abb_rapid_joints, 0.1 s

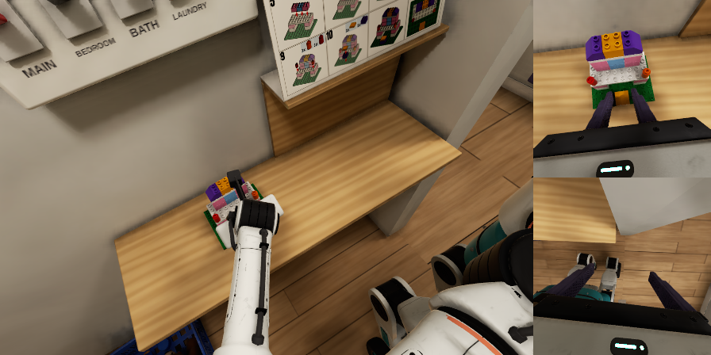R joints 117 52 -79 125 -56 106 -100, 299 -197 282, 0 0 -100, 0 -100 0, 128. L joints 90 101 -107 124 61 -51 41, 407 467 40, 49 7 -87, 14 -99 1, 43. Torso joints 286. Base. Camera 81 463 652, 56 -13 -82, -39 -91 -13
T_ROB_R: MoveAbsJ [117.3,52.3,-78.6,125.3,-56.3,105.9,-100.3], vmax, fine, tool0;
T_ROB_R: g_MoveTo 128.0;
T_ROB_L: MoveAbsJ [89.8,101.3,-107.5,123.7,60.8,-51.2,40.9], vmax, fine, tool0;
T_ROB_L: g_MoveTo 42.9;
Set_torso [286.0];
Set_base [0.0,0.0,0.0];

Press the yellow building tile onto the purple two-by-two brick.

T_ROB_L: MoveAbsJ [89.9,101.4,-107.2,123.7,61.2,-51.5,40.6], vmax, fine, tool0;
T_ROB_L: g_MoveTo 43.4;
Set_base [0.0,0.1,0.0];
